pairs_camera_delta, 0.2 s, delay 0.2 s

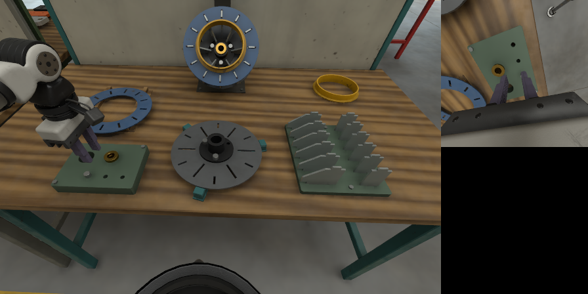R -311 11 520, 0 68 74, -14 73 -67, 28. Base. Camera 502, 0 -68 -73

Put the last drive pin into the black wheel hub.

position x=-35 y=+37 z=+21 rotation rx=+0.0 ry=-3.1 rz=-3.4
